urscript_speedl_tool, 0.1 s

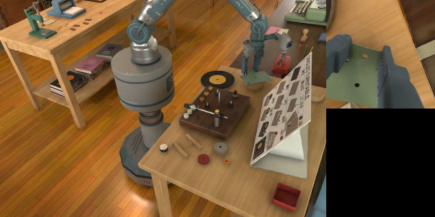R 379 829 1252, 0 100 -1, 97 0 22, 43. Base. Camera 876, -7 63 77, 99 10 0

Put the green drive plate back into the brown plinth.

speedl(in_tool([-0.005, -0.008, -0.038, 0.00, 0.04, 0.04]), a=5)
rq_move(156)
set_base([0.000, 0.000, 0.00])
